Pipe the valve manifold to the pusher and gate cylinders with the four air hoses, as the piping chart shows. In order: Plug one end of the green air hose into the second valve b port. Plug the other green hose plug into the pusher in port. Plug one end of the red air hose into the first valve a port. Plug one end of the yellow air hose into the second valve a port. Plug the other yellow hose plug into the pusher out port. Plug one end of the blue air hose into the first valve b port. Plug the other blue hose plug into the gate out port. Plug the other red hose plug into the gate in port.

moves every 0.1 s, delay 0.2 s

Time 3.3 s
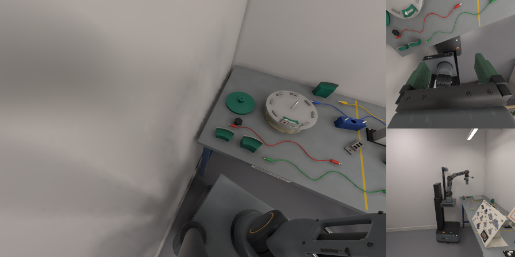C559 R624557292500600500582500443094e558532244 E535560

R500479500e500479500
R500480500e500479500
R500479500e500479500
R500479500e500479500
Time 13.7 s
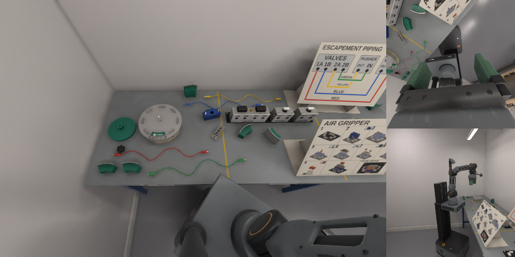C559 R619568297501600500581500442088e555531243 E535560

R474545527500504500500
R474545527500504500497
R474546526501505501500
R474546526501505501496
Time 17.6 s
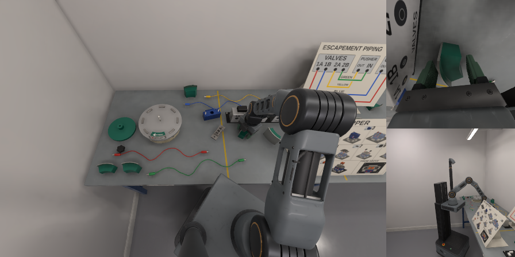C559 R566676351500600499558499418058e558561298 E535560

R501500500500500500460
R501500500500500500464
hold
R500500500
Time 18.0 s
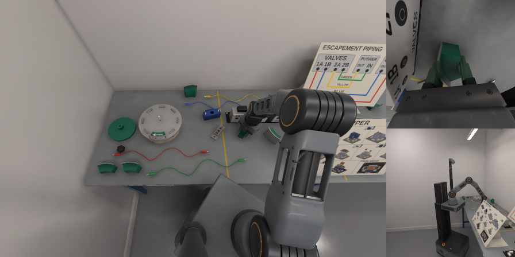C559 R567676351500600499558499418035e558561298 E535560

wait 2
R499498492501500500500
R498497485
R498497481
R498498483
R499499490
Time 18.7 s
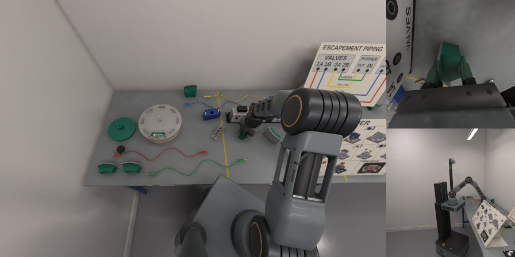C559 R566676348500600500558500418035e558559296 E535560

R500500496
R500502500
R500502500
hold
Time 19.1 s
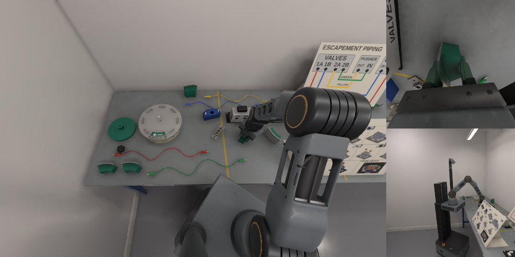C559 R566675343500600500558500418035e558557294 E535560

R500500500
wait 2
R500501500500500500514
R500499500
R500492500
R501483500
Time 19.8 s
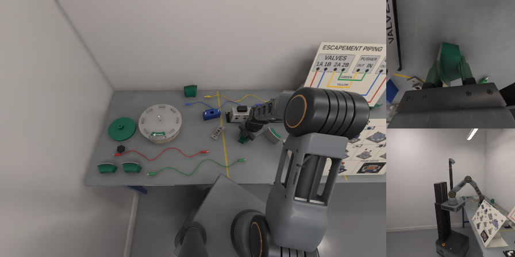C559 R566676343500600500558500418035e558557295 E535560

R501473500
R500469499
R500472500
R500480500
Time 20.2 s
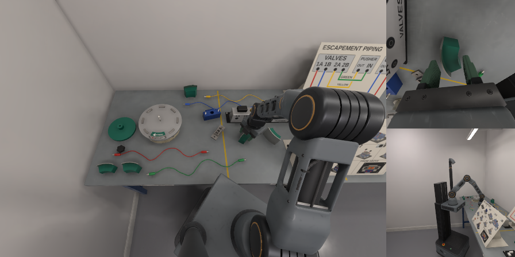C559 R566668343500600500558500418049e557553291 E535560

R500490501
R500497500
hold
hold
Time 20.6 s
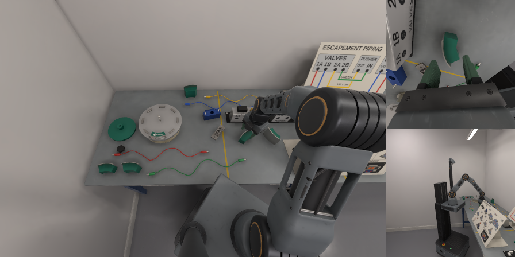C559 R566661343500600500558500418049e556549286 E535560

R497497492
R493493483500502500497
R489492472500508500500
R486495464500515500500
R484504458500521500500
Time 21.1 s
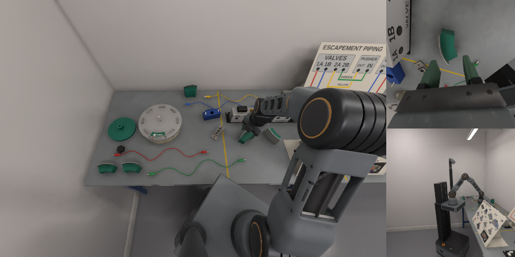C559 R564659340500600500557500418049e555546283 E535560

R483514455500523500492
R485522461499521500500
R488525469499516501500
R492521479500508501500
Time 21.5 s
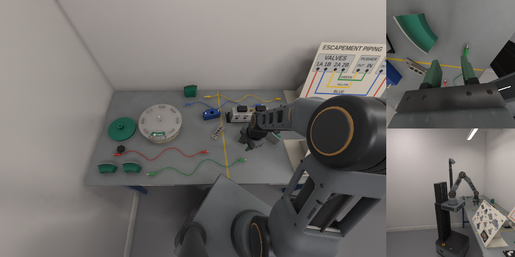C559 R558661323500600501532501405041e552541275 E535560

R495514487500503500500
R497507493
R498504496
hold
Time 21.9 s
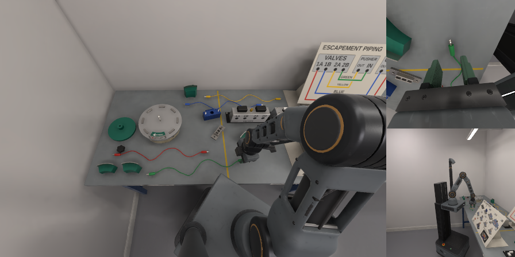C559 R554669313500600500517500402041e551542278 E535560

hold
hold
hold
hold
R501509501500500500493
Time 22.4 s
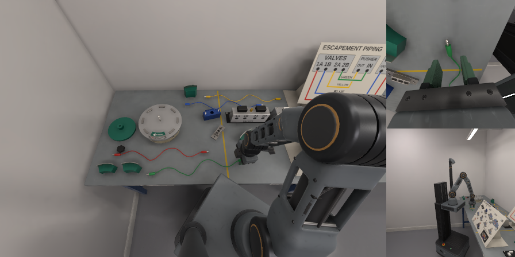C559 R554671312500600500517500402041e551543278 E535560

R501517502500501500487
R501520502
R500517500
R500512499
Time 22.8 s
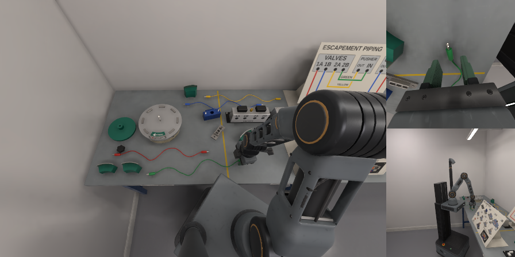C559 R554675312500600500517500401041e551545282 E535560

R500507500
R500504500
R500504500
R500504500
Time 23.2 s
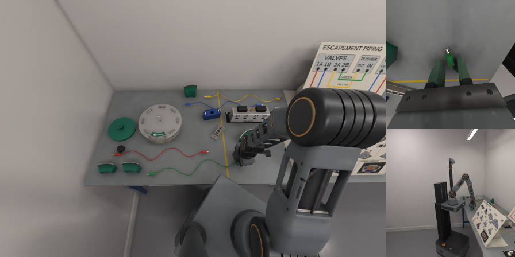C559 R554680312500600500516500401028e552549287 E535560

R500503500
R500503500
R500503500
hold
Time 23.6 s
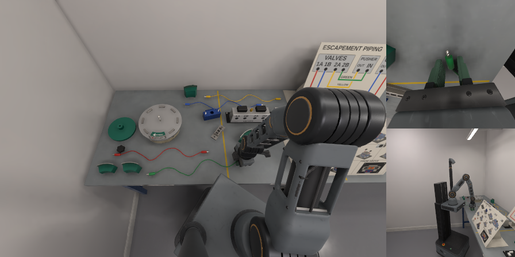C559 R554681313500600500516500401028e552550288 E535560

hold
R500501500500500500494
R500500500500500500472
R500499500
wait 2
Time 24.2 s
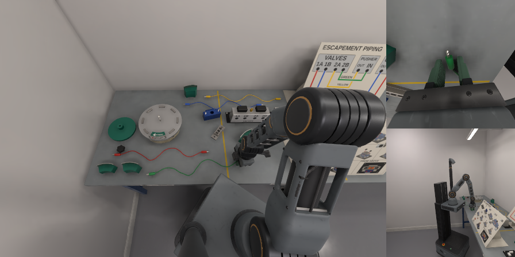C559 R554681312500600501517501401028e552550288 E535560

hold
hold
hold
hold
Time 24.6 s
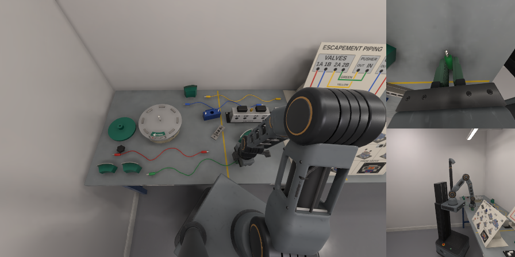C559 R554681313500600501517500401012e552550288 E535560

R501489500
R503478501500499500500
R506466503500491500500
R509459506499482500500
R517455510499472500500
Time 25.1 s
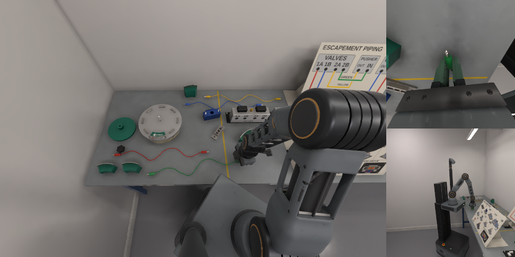C559 R554676313500600501517501401012e552547284 E535560

R525455514499464500500
R537465519500461500500
R545478522500461500500
R547492530499460500500
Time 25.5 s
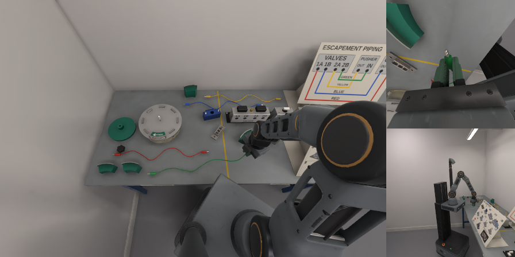C559 R561658317500600500553500415012e553538269 E535560

R544500539499460500500
R537507549500463500500
R531511554501467500500
R525515550501473499500
